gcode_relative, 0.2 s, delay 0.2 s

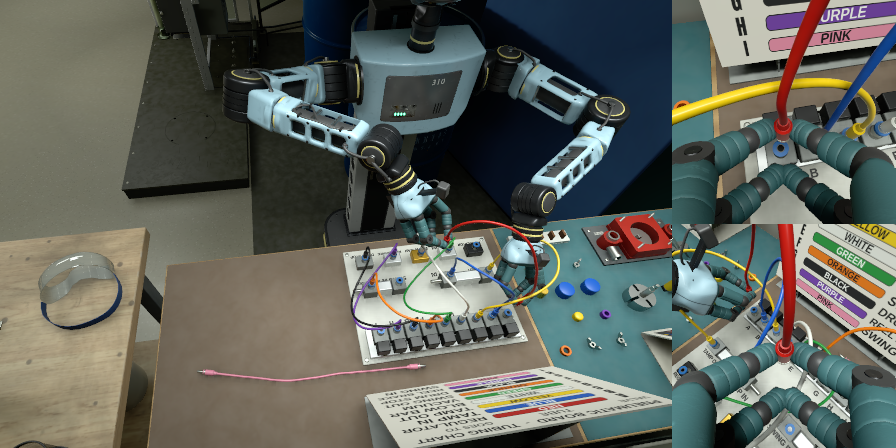R 548 -88 1132, 50 50 -70, 70 -71 0, 5, tips 19 -10 129, 19 11 130, -19 5 130, -19 -4 130. L 629 108 976, 65 -15 -75, -21 -98 2, 5, tips 18 10 130, 19 -11 130, -19 -5 130, -19 4 130. Base. Camera 932 -371 1786, -56 11 -82, 16 99 3

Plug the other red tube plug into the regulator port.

T1 G91 G1 X0.0 Y0.0 Z0.0 A0.0 B0.0 C0.0 S0.0
T2 G91 G1 X0.1 Y-0.2 Z-10.5 A0.0 B0.0 C0.0 S0.0
